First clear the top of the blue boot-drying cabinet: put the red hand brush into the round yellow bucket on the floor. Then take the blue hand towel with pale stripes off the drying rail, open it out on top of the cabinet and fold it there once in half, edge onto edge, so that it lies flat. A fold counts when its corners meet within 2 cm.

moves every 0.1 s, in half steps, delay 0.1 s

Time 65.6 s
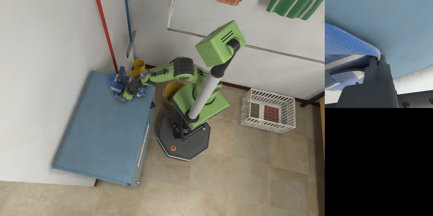C568 R449786373445584500475483405004e532696371

R484500413502500505500
R484500413
R483500412500500504500
R483500412496500503500
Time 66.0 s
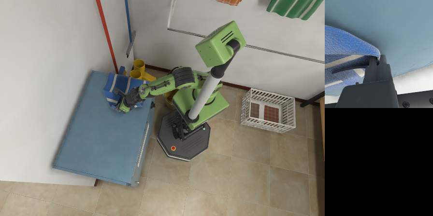C568 R446786357443582501475483405004e532698364

R483500410493498501500
R483500412487496500500
R482500409483494498500
R481500411479494498500
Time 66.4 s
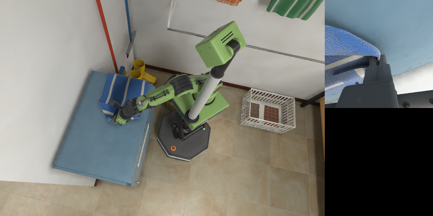C568 R441786337443582494476476406004e529705356

R482502409477494497500
R485502420477494497500
R488502433479494496500
R489506447481496497500
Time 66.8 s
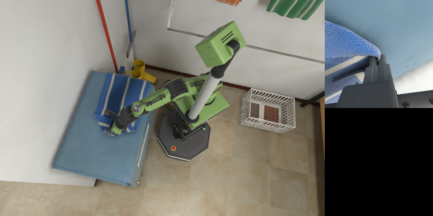C568 R438787320445581479479463410004e524711355

R493508458484496496500
R495508475489498499500
hold
hold
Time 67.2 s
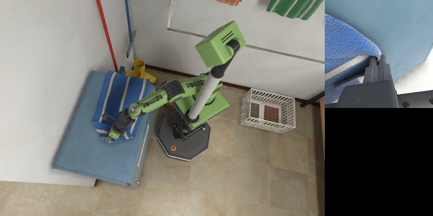C568 R436787314446580472480456412004e522714355

hold
hold
hold
hold
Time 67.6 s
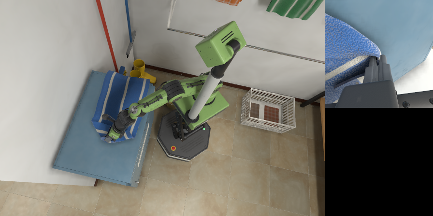C568 R436787314446579472480456413004e522714355

hold
R502504501499500497522
hold
hold
